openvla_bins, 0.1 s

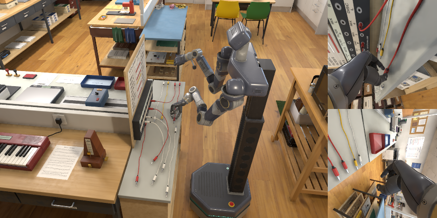R 118 -376 2179, -15 14 98, -98 14 -17, 12, tips 15 28 125, 15 66 125, 6 43 74, -10 40 66, -21 39 60. L 79 61 1892, -17 98 -11, 99 17 -3, 4, tips 16 -33 123, 16 -60 124, 6 -43 73, -10 -40 65, -22 -39 59. Base. Camera 1222, -1 -79 -61

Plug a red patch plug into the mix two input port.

128 128 128 128 128 128 32 128 128 128 128 128 128 128 128 128 128 128 128 128 128 128 128 130 130 128 127 127 15 127 134 130 127 123 130 128 128 130 128 128 129 128 128 130 128 128 128
